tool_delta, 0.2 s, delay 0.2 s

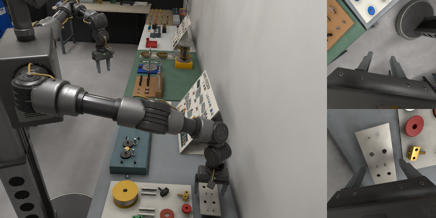R 216 814 662, 0 100 0, -100 0 7, 96. L -333 642 1399, 0 100 0, -77 0 -63, 50. Camera 1705, 2 54 84, 100 -4 0

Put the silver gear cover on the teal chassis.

R500500512500500500500
